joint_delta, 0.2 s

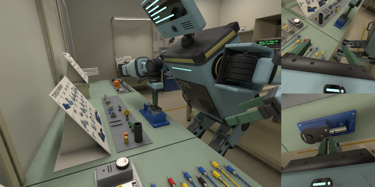R joints 116 19 -82 132 -90 99 111, 312 -44 85, 0 -1 -100, 2 -100 1, 7. L joints 135 127 -89 128 140 -78 -64, 274 406 195, 34 -75 -58, -91 -41 0, 110. Torso joints 332. Base. Camera 631 651 368, -31 -91 -28, -94 34 -6

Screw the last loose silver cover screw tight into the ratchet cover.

R503497497495503496728493 L500500502500501499501500 T499 B500500500
